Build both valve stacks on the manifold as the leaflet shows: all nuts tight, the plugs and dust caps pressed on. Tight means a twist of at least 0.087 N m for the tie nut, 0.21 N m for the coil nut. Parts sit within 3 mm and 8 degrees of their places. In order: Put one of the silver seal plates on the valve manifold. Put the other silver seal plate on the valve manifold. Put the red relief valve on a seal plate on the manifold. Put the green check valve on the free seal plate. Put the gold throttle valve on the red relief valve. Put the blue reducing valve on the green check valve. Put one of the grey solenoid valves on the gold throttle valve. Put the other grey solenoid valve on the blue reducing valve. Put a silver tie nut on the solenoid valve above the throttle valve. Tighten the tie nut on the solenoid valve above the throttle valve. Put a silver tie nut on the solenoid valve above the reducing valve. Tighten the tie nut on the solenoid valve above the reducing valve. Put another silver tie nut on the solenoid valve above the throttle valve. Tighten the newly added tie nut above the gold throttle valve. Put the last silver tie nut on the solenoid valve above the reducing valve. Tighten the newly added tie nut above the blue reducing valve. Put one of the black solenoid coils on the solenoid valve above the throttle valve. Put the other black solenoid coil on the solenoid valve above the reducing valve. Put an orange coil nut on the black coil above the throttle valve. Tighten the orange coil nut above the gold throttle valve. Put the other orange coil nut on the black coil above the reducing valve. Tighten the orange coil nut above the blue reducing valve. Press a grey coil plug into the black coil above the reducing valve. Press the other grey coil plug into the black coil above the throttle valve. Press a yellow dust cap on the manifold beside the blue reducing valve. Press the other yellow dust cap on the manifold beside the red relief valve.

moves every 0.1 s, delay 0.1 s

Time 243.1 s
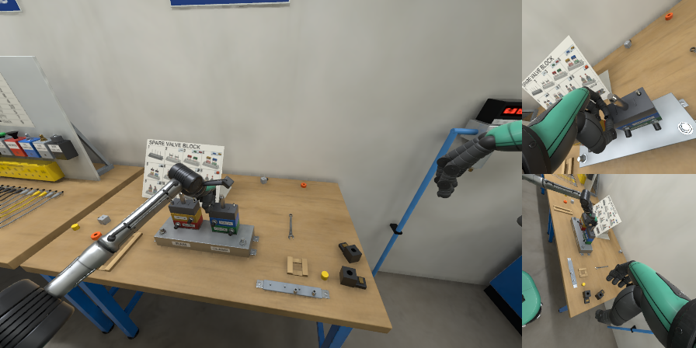C532 R575538296500600500441500581062t515508624i521585625m504585625r487585622l472588609e627536217 L457611371499600500484500401000t518464606i518443608m506456564r490459557l479460552e413577273

L501500500501545499500m500499499r499499499l500499499
L501499500501532499500i502511494r499498499
hold
L501499499500503500500
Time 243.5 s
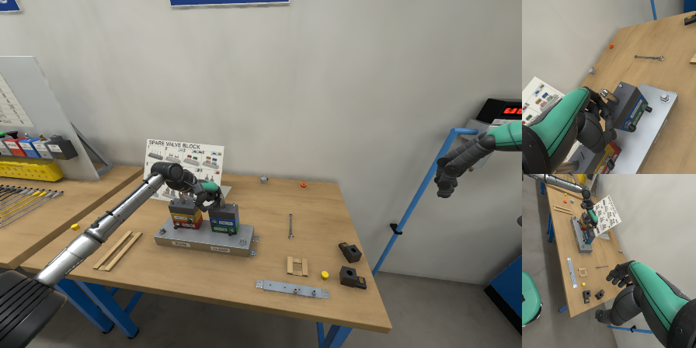C532 R575538296500600500441500581062t515508624i521585625m504585625r487585622l472588609e627536217 L457611371500600500437500423000t517464606i518443608m506455563r490458556l478459551e413574275

Lt501491495
Lt501492496i502509495
L501499499500498500500t501497498i501504498
L501498498500493500500t500501500i500499500
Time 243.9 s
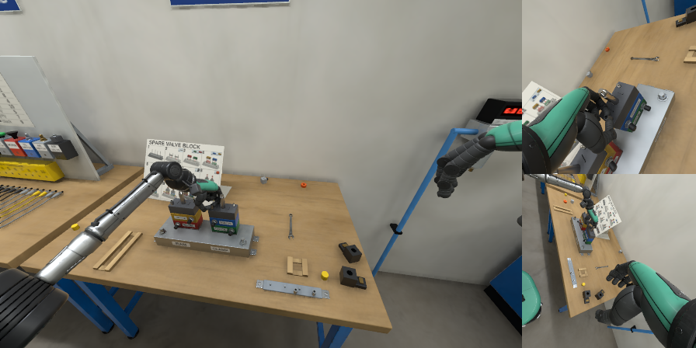C532 R575538296500600500441500581062t515508624i521585625m504585625r487585622l472588609e627536217 L457611371500600500436500423000t517464606i518443608m506455563r490457556l478458551e413574275

L500498498499477500500
L499499498499459500500t500502500i499498500
L499500498500448500500t500503501i499498499
L499500499500444501500t500505500i499495499m500500501
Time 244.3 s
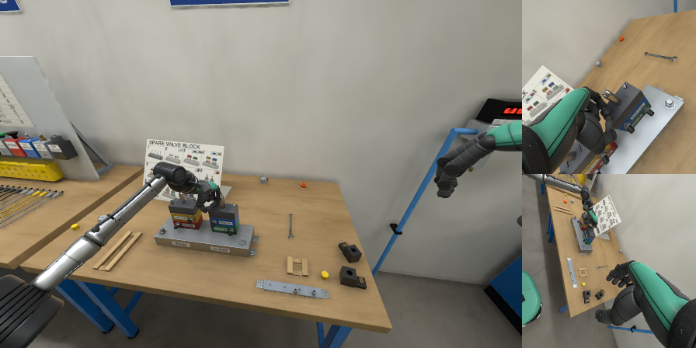C532 R575538296500600500441500581062t515508624i521585625m504585625r487585622l472588609e627536217 L457611371500600499462499407002t517465606i518441608m506455563r490457556l478458551e412576274

L500500499500442501500t500505501i499493499m500501505r500501502l500501501
L500499499500442501500t500501501i500498500m500501511r500503510l501502509
L501499499500442501500t500495500i500499500m500501510e541494520
L501499500499442502500t500495500i500500501
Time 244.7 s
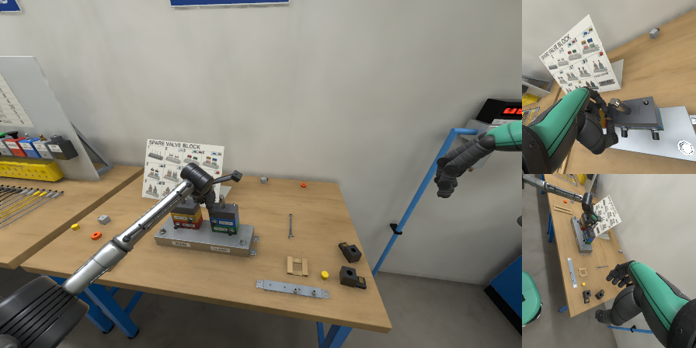C532 R575538296500600500441500581062t515508624i521585625m504585625r487585622l472588609e627536217 L456611370502600500550499413008t517469607i518435607m506457571r490460562l479461556e425578278

L501499500499444502500t501495499i500499500l500500502
L502499499499448501500
L501499498500466502500t501500498i501504498e533476515
L500499498500489502500t501494496i502510496m500500497r500499498l500500498
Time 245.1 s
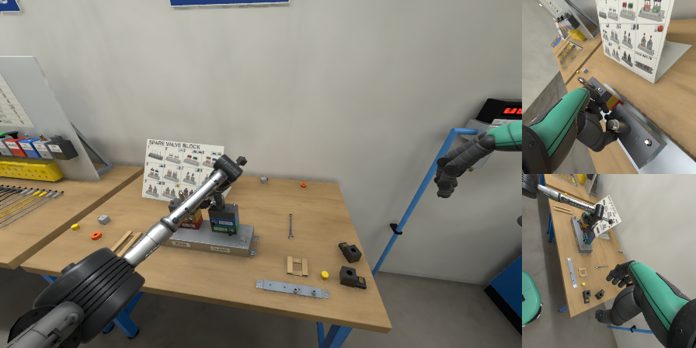C532 R575539296500600500441500581062t515508624i521585625m504585625r487585622l472588609e626536217 L457611370501600500596499472004t518464606i518434608m506457574r490460566l479461560e444570286

L498499500500514501500t502488492i503516492r500500497l501500497
L498500500499534499500t502484490i503516491m500500497e463516489
L498500501500544499500t502485491m500500497r500500497l501499497
L498500501500547500500t502483490i502515492m500500497r500500497
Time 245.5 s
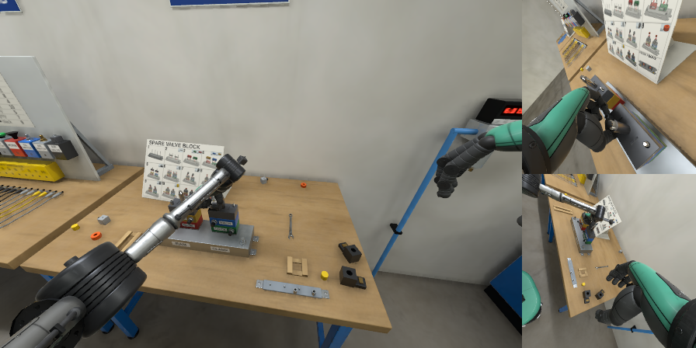C532 R575539296500600500441500580062t515508624i521585625m504585625r487585622l472588609e627536217 L457611370500600500585500448000t518463604i519441605m506457571r490460563l479461557e432574283

L499501501500547500500i503515492m500500497l500500498
L499501501500547500500m500500497r500499497l500500498
L500501501500547499500m500500497l500500498
L500501501500547499500t503482489i503517490m500500497r500499497l500499498
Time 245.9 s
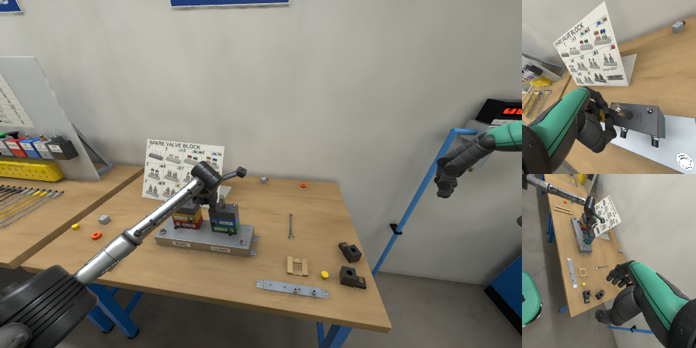C532 R575539296500600500441500581062t515508624i521585625m504585625r487585622l472588609e627536217 L456610370500600500535500406000t518462605i519441606m506457567r490459559l479460554e417577276

L501501501500547499500
L501501501500547500500m500499498r500499498l500499498
L502501501500547499500
L502501501500546499500t502485490i503515491
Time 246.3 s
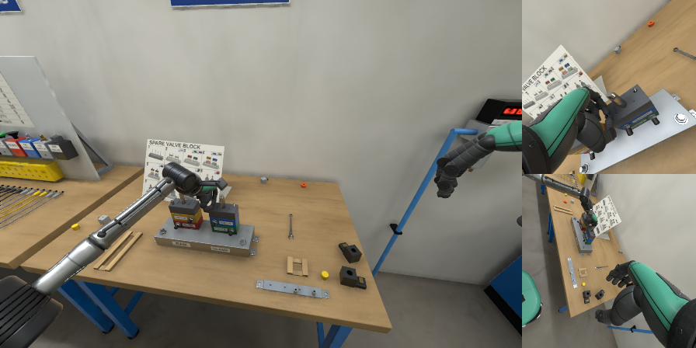C532 R575538296500600500441500581062t515508624i521585625m504585625r487585622l472588609e627536217 L456610371499600499469499405000t518462605i518441606m506456564r490458557l478459552e411574274

L502501500501532499500t501493496i501507497
L502501500501510499500t500501500i500500501m500501501r500501501l500500501
L502501499500483500500i499499500e501511495
L501501498499460501500t500502500i499498500
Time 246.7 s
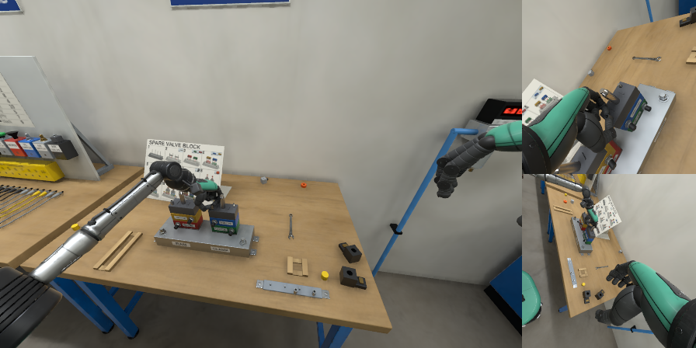C532 R575539296500600500441500581062t515508624i521585625m504585625r487585622l472588609e627536217 L456611371500600500441500419000t517463605i518441607m506456564r490459557l478459552e412574275

L500501498500446501500t501502501i500497500
L500499500501442500500t500504500i499496499
L500500500500442500500t500507500i499494500m500500504r500500502l501502503
L500499500500442501500t500504500i500499501m500500510r500501507l501502507
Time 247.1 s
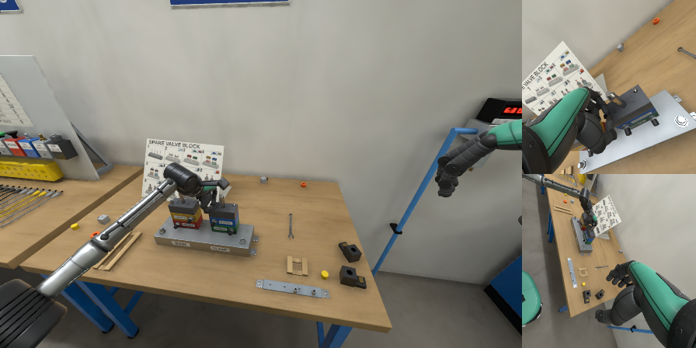C532 R575538296500600500441500581062t515508624i521585625m504585625r487585622l472588609e627536217 L456611370501600499511499401004t518466606i518437606m506457565r490459558l478459552e417579275

L501499499500441501500t500496501i500503502r500501508
L502498499500441502500t500496501i500504501
L502498499500444502500t500496500i501505500
L502498500500448502500i501505500
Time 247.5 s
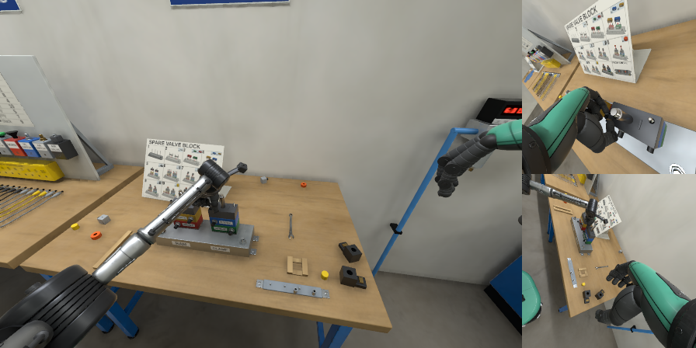C532 R575538296500600500441500581062t515508624i521585625m504585625r487585622l472588609e627536217 L457611370501600500580499440003t518465607i518438608m506457574r490460566l479461559e437575283

L501499499500465501500t500499500i501505500e533474515
L500499499500489501500t500501499i500502499
L498499500500514501500t501493495i502509494m500500497r500499498l500500498
L499500500500533500500t502487492i503513491r500500497e464517489
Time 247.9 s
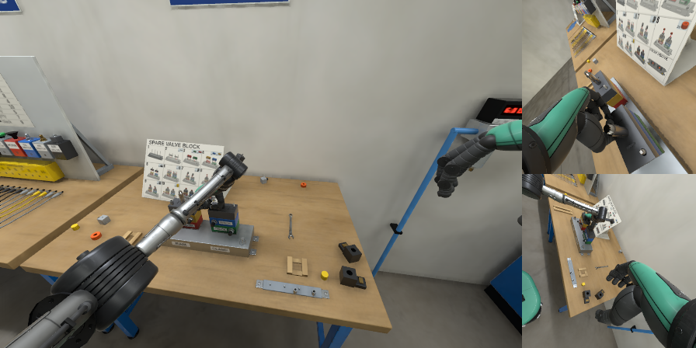C532 R575538296500600500441500581062t515508624i521585625m504585625r487585622l472588609e626536217 L457611370500600500597500475001t517465606i519441609m506457574r490460566l479461559e444570286

L499499500500543500500t501489494i502511493m500500497l501500497
L499499500500546500500t502489494i503512493m500500497r500500497
L500499500500547499500t502487492i503513491m500500497r500500497l501499498
L500499500500547499500t502486492i503514491m500500497l501499498
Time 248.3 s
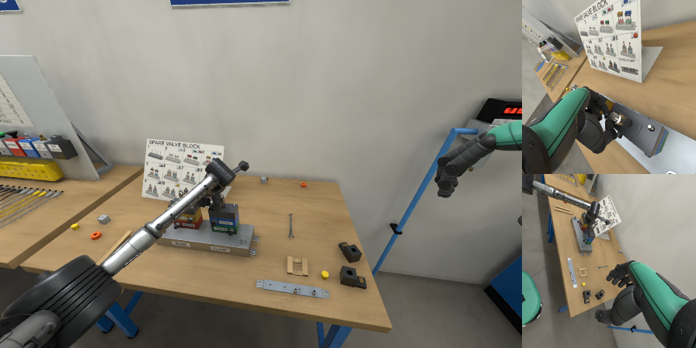C532 R575538296500600500441500581062t515508624i521585625m504585625r487585622l472588609e627536217 L457611370499600500564500423000t518463605i518443607m506456570r490460562l479461556e425577279

L500499501500547499500t502484491i504517490m500500497r500500497l500500498
L501499501500547499500t502485492m500500497l500500498
L501500500501547499500t502486492i503516491m500500497r500499497l500500498
L501500500501546499500t502487492i503515491m500500497l500499498
